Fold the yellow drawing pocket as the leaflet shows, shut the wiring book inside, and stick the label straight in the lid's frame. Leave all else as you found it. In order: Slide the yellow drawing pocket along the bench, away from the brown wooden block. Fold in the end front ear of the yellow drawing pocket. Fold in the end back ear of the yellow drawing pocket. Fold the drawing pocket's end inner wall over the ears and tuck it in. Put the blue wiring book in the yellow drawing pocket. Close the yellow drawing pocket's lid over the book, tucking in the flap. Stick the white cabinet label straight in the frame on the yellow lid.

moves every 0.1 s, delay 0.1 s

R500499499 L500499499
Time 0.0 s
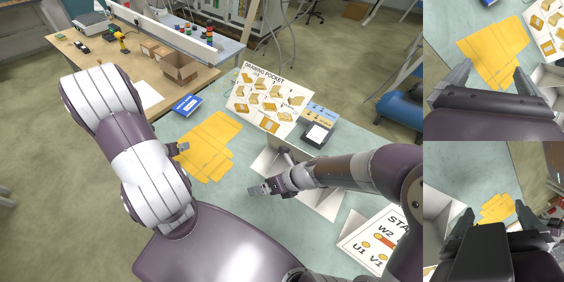C554 R543648303460590518414470458094e560539255 L463654349523573564595470500094e460544297 E530554

B499502500
B496507498
R500500500 B492513496
L498500500 B488520494
R497499499 B484528493
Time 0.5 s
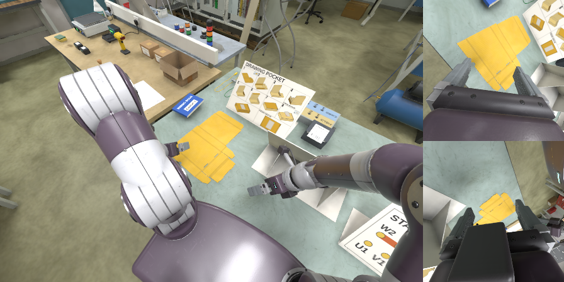C554 R542649303460590518414470458094e560539256 L463653349522573564596470500094e460544297 E530554

B481534491
B478540490
B475546488
B472550487
B469554486
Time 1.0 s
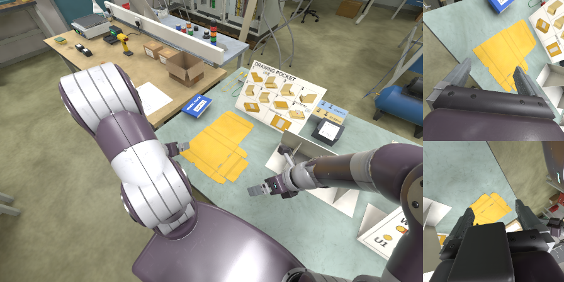C554 R543648303460590518414470458094e563539256 L463654349523573564595470500094e462544297 E530554

B468558485
B466561484
B465563483
B465564483
B464565483
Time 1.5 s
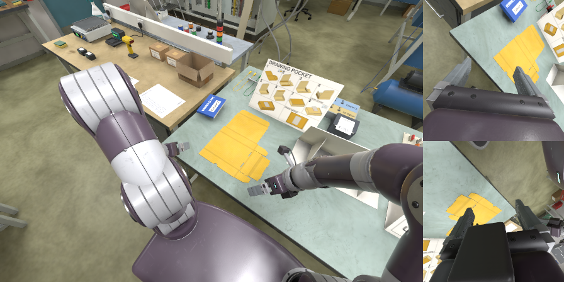C554 R543648303460590518414470458094e560538256 L463654349523573564595470500094e460544297 E530554

B464564483
B465563484
B466560484
B467558485
B470554486
